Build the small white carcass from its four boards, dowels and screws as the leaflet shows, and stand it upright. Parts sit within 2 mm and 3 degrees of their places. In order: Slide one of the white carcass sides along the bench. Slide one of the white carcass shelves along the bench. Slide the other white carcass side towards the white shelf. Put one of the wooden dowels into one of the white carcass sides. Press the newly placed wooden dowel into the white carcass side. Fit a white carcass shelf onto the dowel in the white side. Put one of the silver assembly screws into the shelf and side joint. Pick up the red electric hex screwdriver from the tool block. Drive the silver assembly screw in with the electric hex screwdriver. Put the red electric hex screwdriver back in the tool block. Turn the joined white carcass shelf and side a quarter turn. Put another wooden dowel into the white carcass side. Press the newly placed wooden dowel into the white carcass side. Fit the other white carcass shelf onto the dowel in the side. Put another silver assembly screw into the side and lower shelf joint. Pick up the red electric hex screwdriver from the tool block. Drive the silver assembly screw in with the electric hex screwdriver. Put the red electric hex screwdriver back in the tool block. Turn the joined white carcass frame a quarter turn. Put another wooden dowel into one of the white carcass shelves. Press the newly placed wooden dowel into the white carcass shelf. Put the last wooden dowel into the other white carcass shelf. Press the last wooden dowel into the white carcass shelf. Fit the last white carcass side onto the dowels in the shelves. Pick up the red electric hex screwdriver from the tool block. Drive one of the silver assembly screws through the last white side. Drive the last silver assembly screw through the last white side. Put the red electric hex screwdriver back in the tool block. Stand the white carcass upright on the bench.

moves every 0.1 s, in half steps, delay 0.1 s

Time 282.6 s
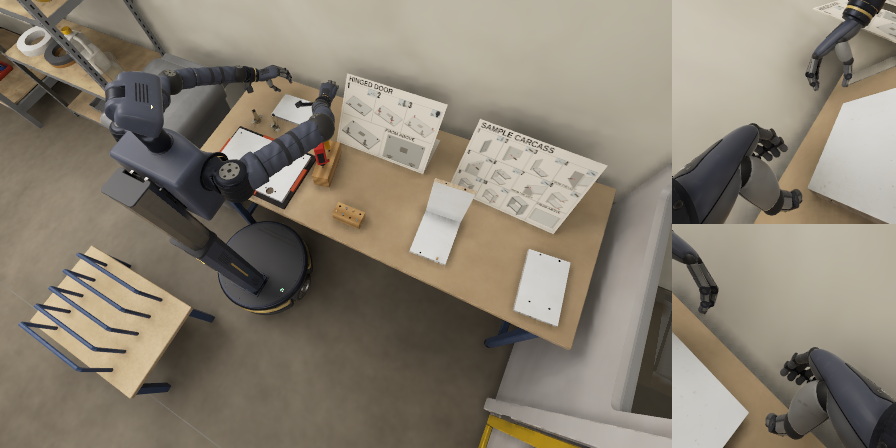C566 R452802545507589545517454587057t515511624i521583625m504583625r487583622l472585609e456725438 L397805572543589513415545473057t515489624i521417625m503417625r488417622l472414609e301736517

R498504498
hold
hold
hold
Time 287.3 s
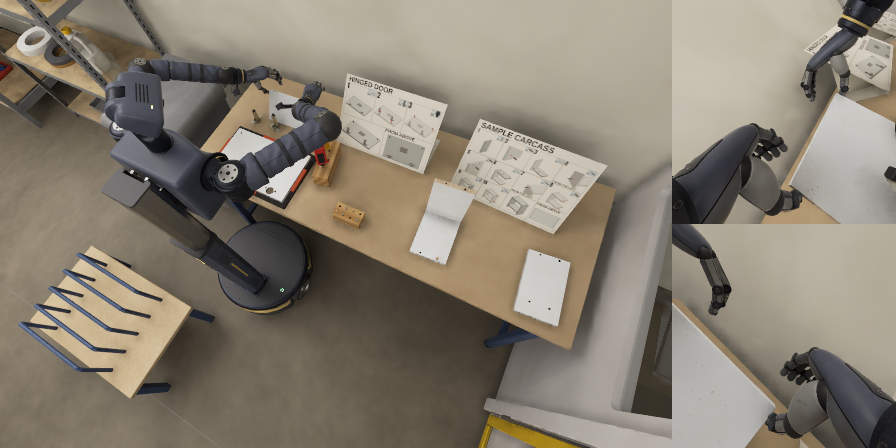C566 R438786528511589544518455587056t516512624i521583625m504583625r487583622l472585609e464713428 L390786551543589515415545473057t515489624i521417625m503417625r488417622l472414609e280721519

R471490465e507494487 L489490455t511487500
R474492470 L491494459
R475496474 L494496464
R478500481t513504499 L497500469
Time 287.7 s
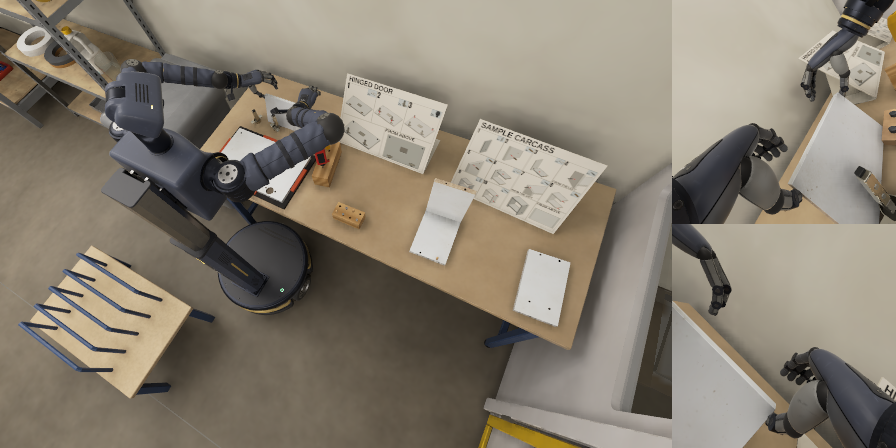C566 R434784521511589544518455587056t516512625i521583625m504583625r487583622l472585609e466711424 L386784543543589515415545473056t515488625i521417625m503417625r488417622l472414609e274720517

R480500487t513503499 L501502476t511489499
R483502492t513502499 L504502480
R486502497501500504500t513501500 L505502485
R488502499 Lt512490499
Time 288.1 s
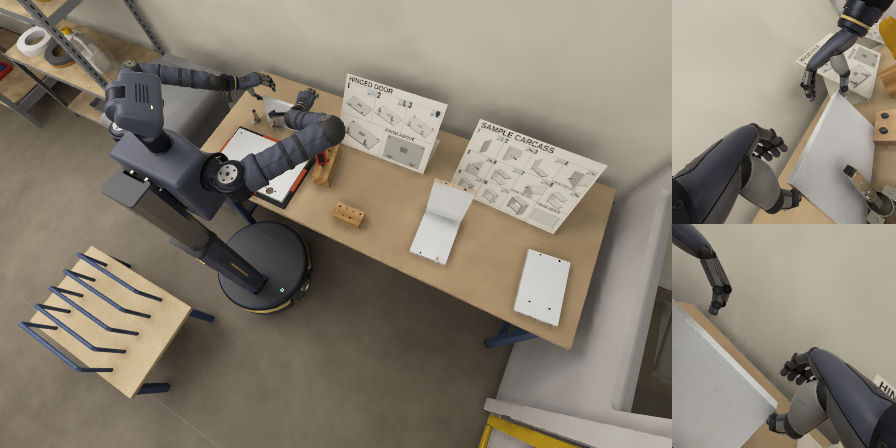C566 R432784518511589544518455587055t515513624i521583625m504583625r487583622l472585609e467711422 L385784540542589515415545474055t514488625i521417625m503417625r488417622l472414609e271721517

Rt513500500
Lt512491499
hold
Rt514500500
Rt514499500 Lt512491499
hold
Lt512492499
Lt511492500
R486502497 L507504487
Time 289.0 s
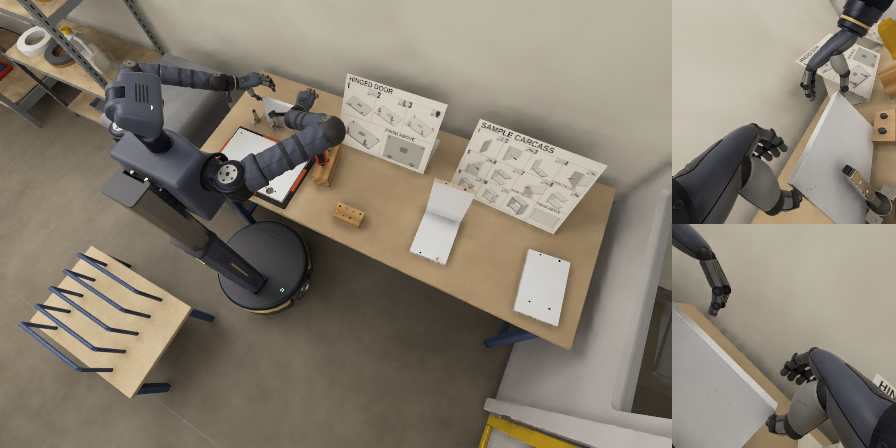C566 R432784517510589544519455587057t515511624i521583625m504583625r487583622l472585609e467711421 L385784540542589515415545474056t515489624i521417625m503417625r488417622l472414609e271721517

R485502495 L506504483
R484504490 L502502480
R482504488t514500501 L500502480
R482504488e503518495 L500504480t511490500
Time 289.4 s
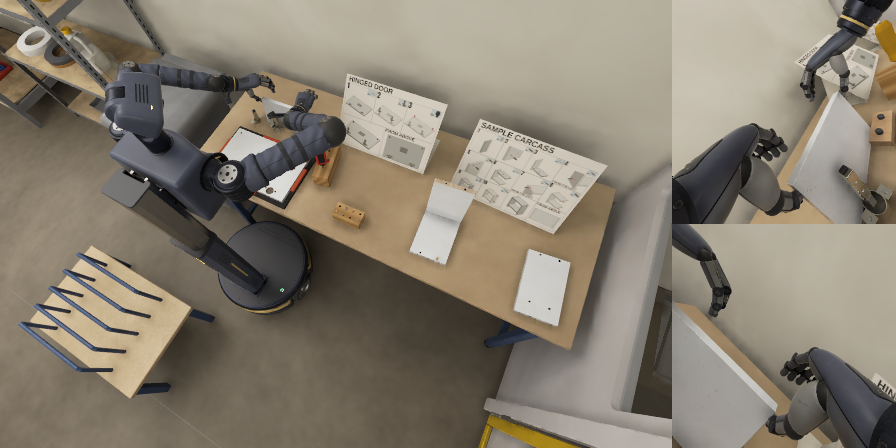C566 R431784516510589544519455587057t515511624i521583625m504583625r487583622l472585609e468711421 L384784538542589514415545474058t515490624i521417625m503417625r488417622l472414609e270721516

R484504490e503518495 L500504480
R486504491t515501500e503514495 L502504482
R487504493 L503504484t511489500
Rt515502499 Lt511490500
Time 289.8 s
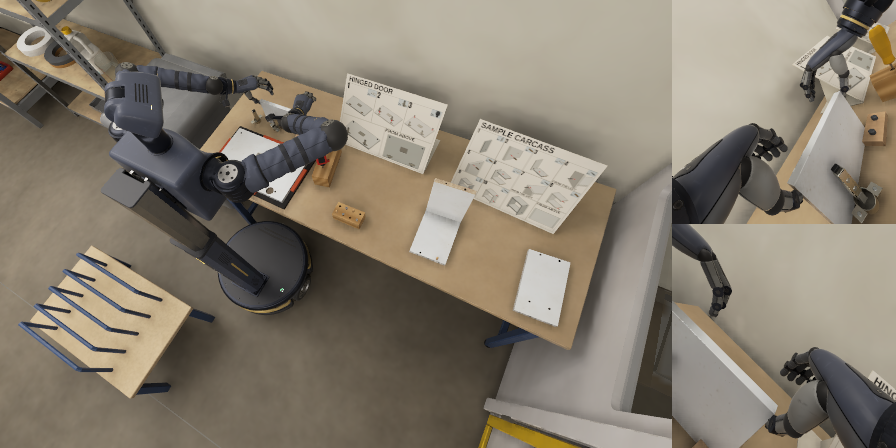C566 R430784513510589544518455587059t515509625i521583625m504583625r487583622l472585609e469713419 L382784535542589515415545474057t515489624i521417625m503417625r488417622l472414609e268722515

R488502499 L507502487
R488502499t514501499
hold
L506502489t512492499
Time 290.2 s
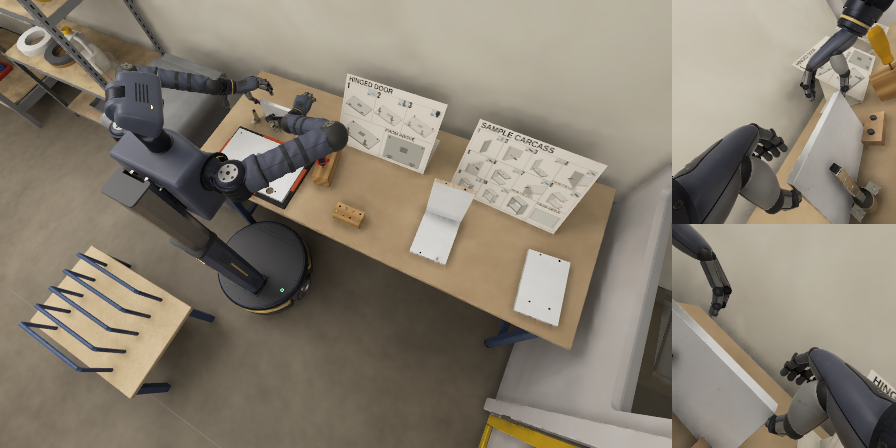C566 R430784512511589544518455587058t515510624i521583625m504583625r487583622l472585609e469714418 L382784535542589515415545474056t514488625i521417625m503417625r488417622l472414609e267722515

R492502498 L504502491
R497502497t514502500 L500502492
R497502497 L499502494
R498502498t511502500 L499500496t511494499
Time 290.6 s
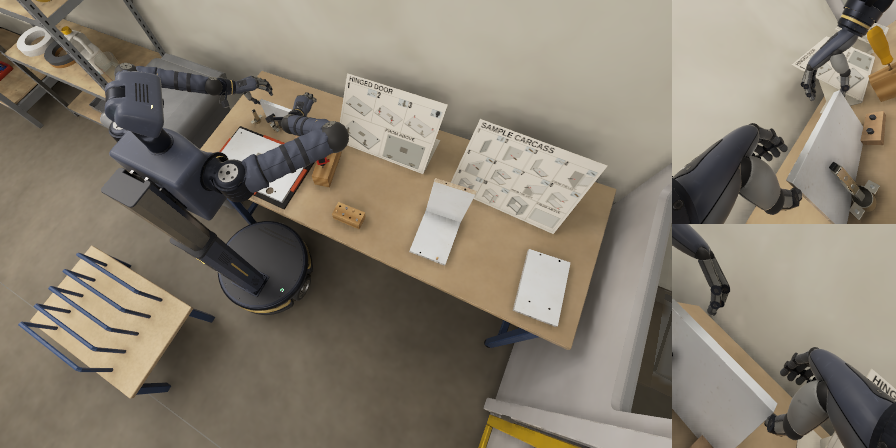C566 R430784512510589544518455587057t517511624i521583625m504583625r487583622l472585609e469714418 L382784535543589514415545474054t516487624i521417625m503417625r488417622l472414609e267722515

R498502498 L497500495t511495500
R499500496t508501501 L497500497t509496500
R501500494t507500501 L495500497t508498500
R505500495t505499500 L492498498t506499500
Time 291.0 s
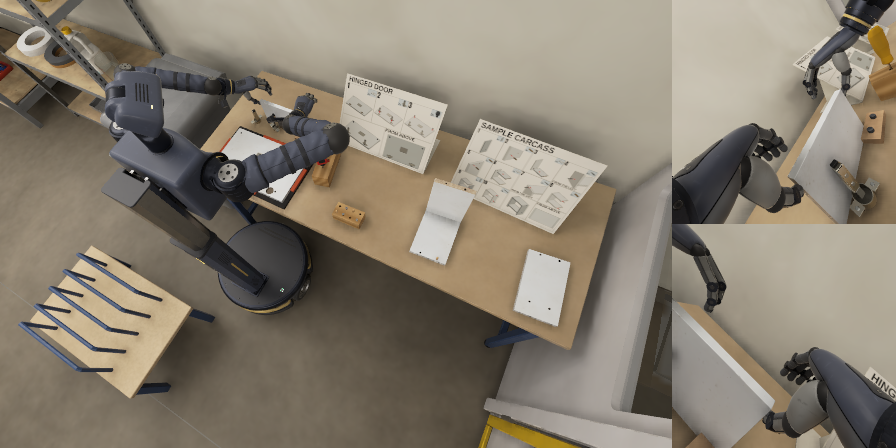C566 R431784511510589544519455587056t521512625i521583625m504583625r487583622l472585609e470714416 L381784535543589514415545474052t520485624i521417625m503417625r488417622l472414609e266722515

R510502492t503499500 L489498502t504500500
R514502491t500499500 L487500505t500501500
R511500494t495499500 L489500506t495503500
Rt492499500 Lt492504500
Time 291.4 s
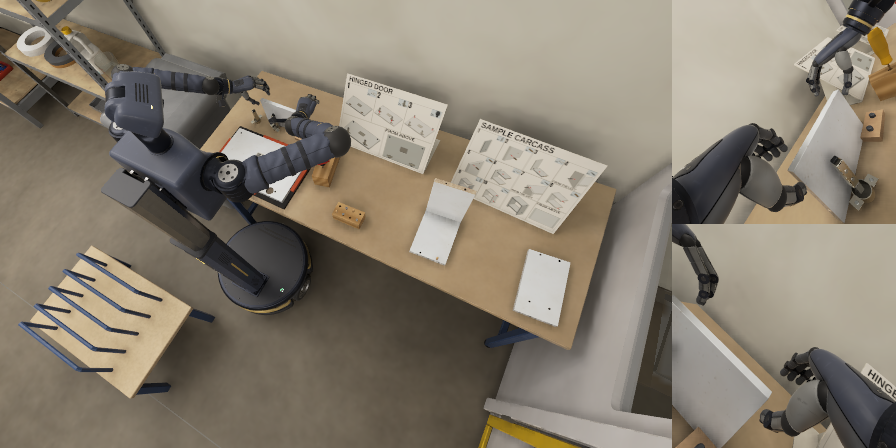C566 R433784510509589544519455587057t523511625i521583625m504583625r487583622l472585609e471714414 L378784536543589514415545473053t523485624i521417625m503417625r488417622l472414609e264722514

Rt493499499 Lt493504500
hold
hold
Rt499500500
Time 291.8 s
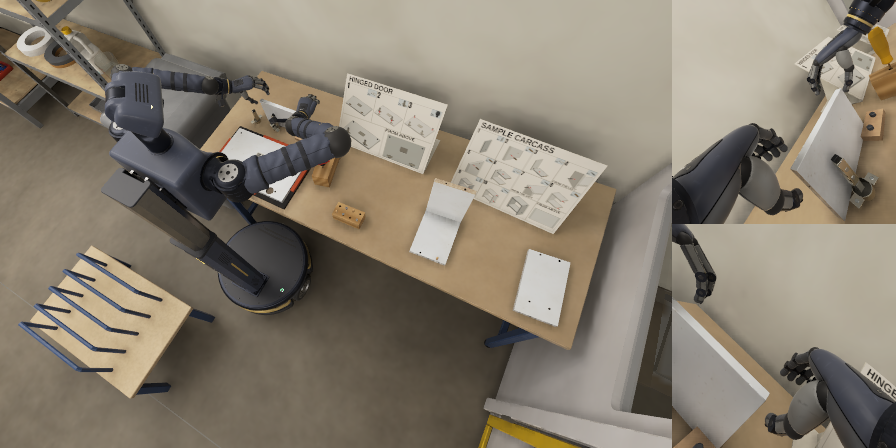C566 R433784510509589544519455587057t516510624i521583625m504583625r487583622l472585609e471714413 L378784536543589514415545473057t516489624i521417625m503417625r488417622l472414609e263722514

R500498500
R502498500
hold
hold
